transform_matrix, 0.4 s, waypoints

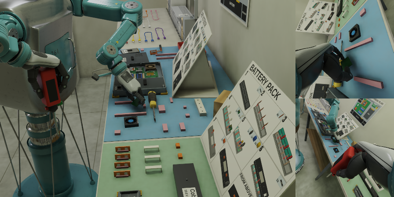R 335 -395 239, -2 15 -99, 62 78 10, 35, tips 12 13 124, 22 63 126, 4 64 125. L 471 -38 21, 18 28 -94, -82 57 1, 17, tips 17 -24 107, 17 -69 107, 6 -45 63. Base. Camera 818 -1144 624, -24 86 -45, 97 24 -5
right matrix: -0.784 0.621 -0.024 0.335 0.611 0.778 0.148 -0.395 0.111 0.101 -0.989 0.239; gripper: 0.035; thumb: 0.012 0.013 0.124; index: 0.022 0.063 0.126; middle: 0.004 0.064 0.125
left matrix: -0.545 -0.818 0.183 0.471 -0.770 0.574 0.279 -0.038 -0.333 0.011 -0.943 0.021; gripper: 0.017; thumb: 0.017 -0.024 0.107; index: 0.017 -0.069 0.107; middle: 0.006 -0.045 0.063
base: 0.000 0.000 0.000

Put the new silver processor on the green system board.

right matrix: -0.784 0.621 -0.025 0.335 0.611 0.778 0.147 -0.395 0.111 0.100 -0.989 0.240; gripper: 0.020; thumb: 0.018 0.057 0.110; index: 0.020 0.035 0.112; middle: 0.004 0.049 0.118
left matrix: -0.754 -0.508 0.417 0.483 -0.443 0.861 0.249 -0.036 -0.486 0.003 -0.874 0.022; gripper: 0.002; thumb: 0.017 -0.027 0.105; index: 0.018 -0.065 0.106
